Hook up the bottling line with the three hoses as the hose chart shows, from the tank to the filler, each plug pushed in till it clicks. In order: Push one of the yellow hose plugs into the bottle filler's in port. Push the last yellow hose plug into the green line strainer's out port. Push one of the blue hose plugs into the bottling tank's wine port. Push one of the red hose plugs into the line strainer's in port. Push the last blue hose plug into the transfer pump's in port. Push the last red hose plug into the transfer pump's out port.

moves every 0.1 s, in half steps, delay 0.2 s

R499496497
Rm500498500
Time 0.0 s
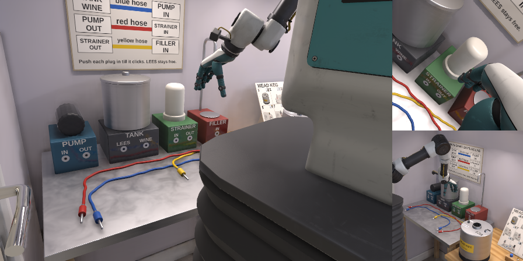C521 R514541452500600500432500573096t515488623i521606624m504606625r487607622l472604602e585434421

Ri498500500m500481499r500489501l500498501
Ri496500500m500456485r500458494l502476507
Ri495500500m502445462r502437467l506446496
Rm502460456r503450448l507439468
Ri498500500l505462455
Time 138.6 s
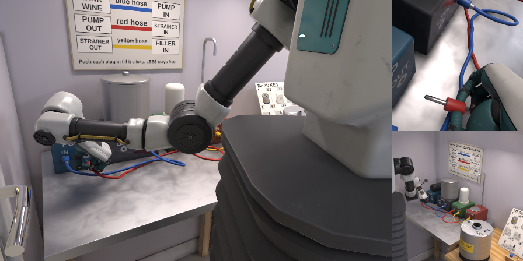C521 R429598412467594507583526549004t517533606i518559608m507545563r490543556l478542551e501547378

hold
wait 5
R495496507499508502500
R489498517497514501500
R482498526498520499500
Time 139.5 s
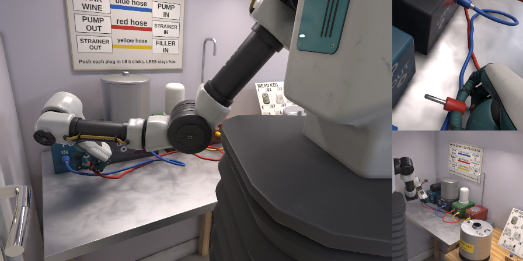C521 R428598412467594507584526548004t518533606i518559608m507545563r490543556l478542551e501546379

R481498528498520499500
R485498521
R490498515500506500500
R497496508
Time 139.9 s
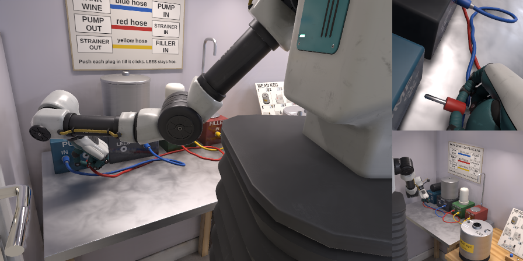C521 R424599417468594509589526538004t518533606i518559608m507545563r490543556l478542551e494541381

hold
hold
hold
hold
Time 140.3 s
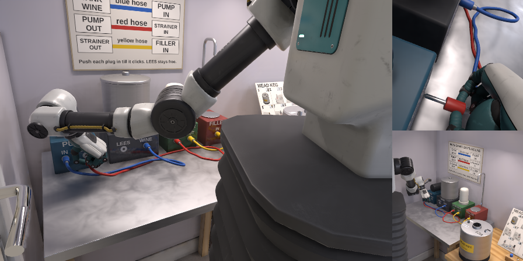C521 R424599419468594510589526537004t518533606i518559608m507545563r490543556l478542551e492540382

hold
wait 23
Rt503518491i505480486
hold
hold
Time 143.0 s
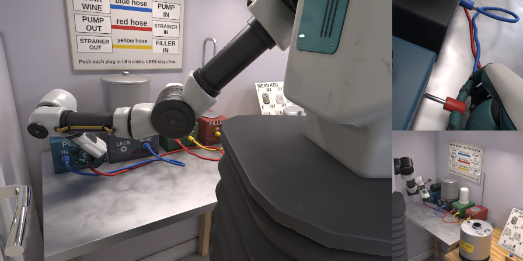C521 R424599419468594510589526537004t518533606i518559608m507545563r490543556l478542551e492540382

hold
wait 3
Rt501519489i504481488
R502494501
R501492503
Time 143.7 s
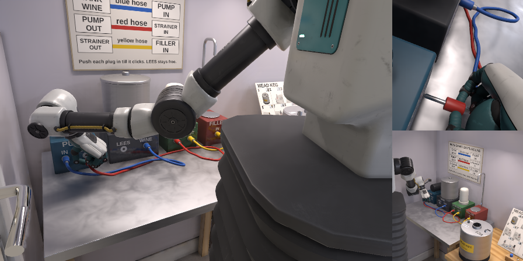C521 R424599419468594510589526537004t518533606i518559608m507545563r490543556l478542551e492540382

R499494504
R498496506
R499498509
R498496511
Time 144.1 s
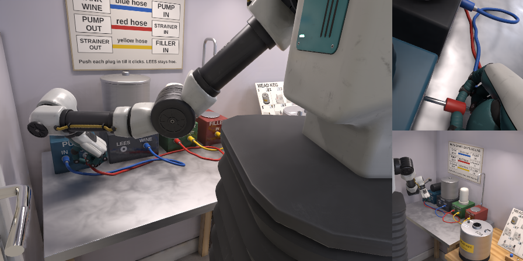C521 R423598419468594510589526537004t517533606i519559608m507545563r490543556l478542551e492539382

R496496509
R497498508
R497496508
R497496508
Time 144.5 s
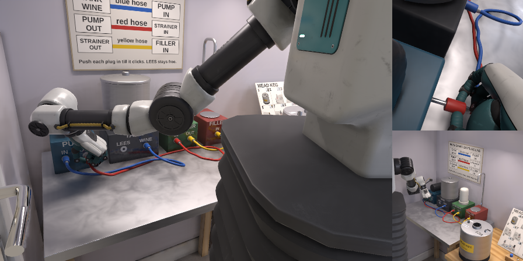C521 R423599422468594510589526537004t516533606i519559608m507545563r490543556l478542551e491538383

R495496511
R495496511
R500498500
hold
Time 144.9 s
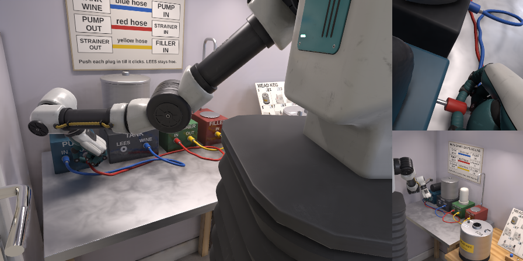C521 R422599422469594510589526537004t516534606i518559608m507545563r490543556l478542551e489536383

R502498497
hold
hold
hold
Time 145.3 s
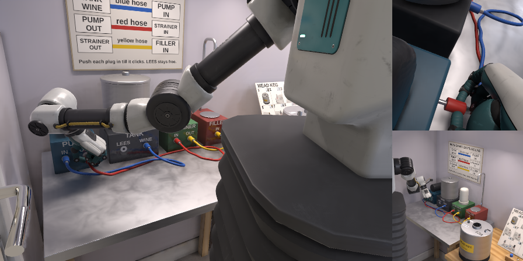C521 R422599422468594510589526537004t516534606i519559608m507545563r490543556l478542551e490537383

R502498501
R499498504
R497498508
R495498511
R493496514500500500500
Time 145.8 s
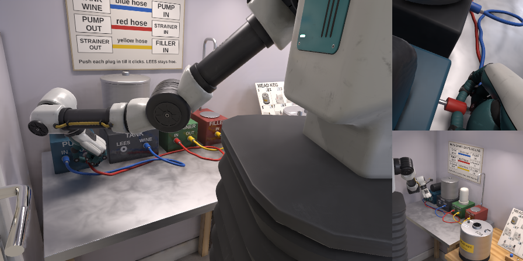C521 R422599423469594510589526537004t516534605i518559608m507545563r490543556l478542551e489536383

R492496516
R489496519
R489498519
R490498522
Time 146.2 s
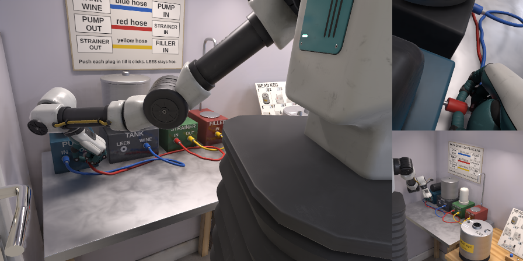C521 R421599424469595510589526536003t515534605i518559608m507545563r490543556l478542551e487534384

R489496524
R488496525
R486496527502500501500
hold
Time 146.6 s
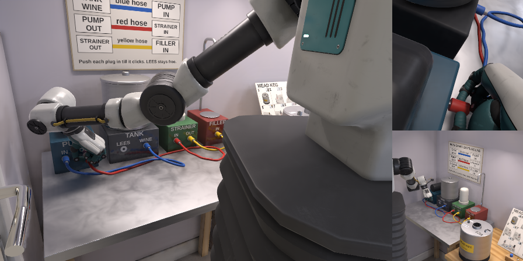C521 R420599425469595510589526536003t513535604i518560608m507545563r490543556l478542551e485532384

R495496514502500501500
R501496506
R504496501502500501500
R506496499
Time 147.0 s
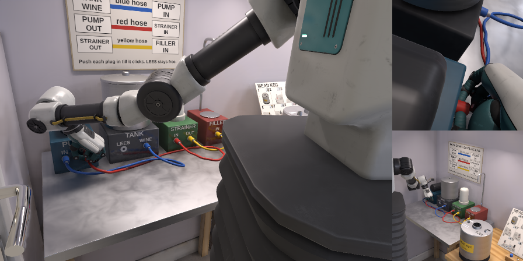C521 R420599426468594511590526536003t513535604i518560608m507545563r490543556l478542551e485532384

R506496499
R503496499
R501496503
R499496504
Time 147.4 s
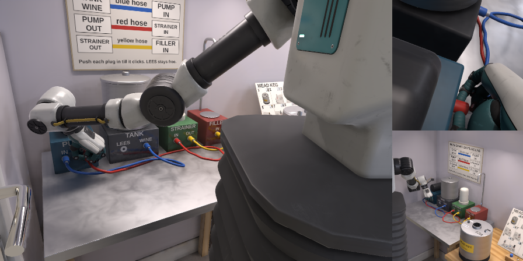C521 R420599426468594511589526536003t514535605i519560608m507545563r490543556l478542551e486534384

hold
hold
R501496498
hold
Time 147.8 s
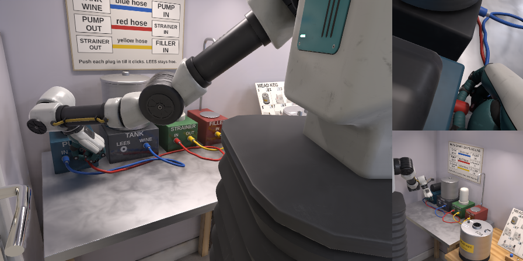C521 R420599426468594511589526536003t514535605i519560608m507545563r490543556l478542551e486533384

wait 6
Rt505515492i504481488
R501496498t502507497i501491496
Rt500499500i501500500
Rt500497501i500502500
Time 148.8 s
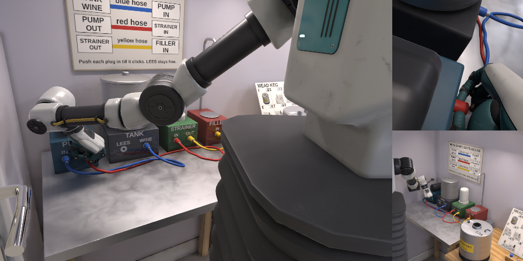C521 R420598426468594511589526536003t514535605i518561609m507545563r490543556l478542551e486533384

Rt500495501i500503499
Rt501491501i499509499m500499504r500499502l500499501
Rt502490502i499510499m500498507r500498506l501498505
Rt503495500i499506499m500498507r500499504l500498504
